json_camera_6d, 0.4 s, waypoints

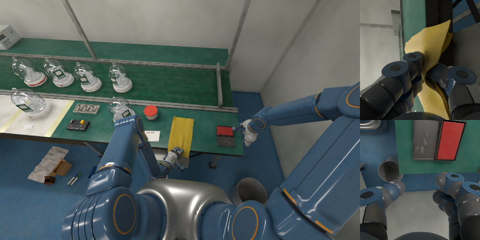R 335 82 758, 2 41 91, 10 -91 40, 40, tips 0 -32 116, 15 30 118, -15 31 118. L -4 188 876, 53 -51 67, -3 79 62, 0, tips 0 18 114, 16 -2 116, -15 -2 117. Camera 848, 0 -56 -83
{"right": {"position": [0.335, 0.082, 0.758], "rotation": [-0.995, -0.080, 0.057, 0.097, -0.910, 0.404], "gripper": 0.040, "thumb": [0.000, -0.032, 0.116], "index": [0.015, 0.030, 0.118], "middle": [-0.015, 0.031, 0.118]}, "left": {"position": [-0.004, 0.188, 0.876], "rotation": [0.845, 0.346, -0.408, -0.026, 0.788, 0.616], "gripper": 0.000, "thumb": [0.000, 0.018, 0.114], "index": [0.016, -0.002, 0.116], "middle": [-0.015, -0.002, 0.117]}}

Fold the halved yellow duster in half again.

{"right": {"position": [0.335, 0.082, 0.758], "rotation": [-0.995, -0.080, 0.057, 0.097, -0.910, 0.404], "gripper": 0.040, "thumb": [0.000, -0.032, 0.116], "index": [0.015, 0.030, 0.117], "middle": [-0.015, 0.031, 0.118]}, "left": {"position": [-0.004, 0.187, 0.876], "rotation": [0.845, 0.346, -0.409, -0.025, 0.788, 0.615], "gripper": 0.000, "thumb": [0.000, 0.010, 0.111], "index": [0.016, 0.002, 0.115], "middle": [-0.015, 0.004, 0.112]}}
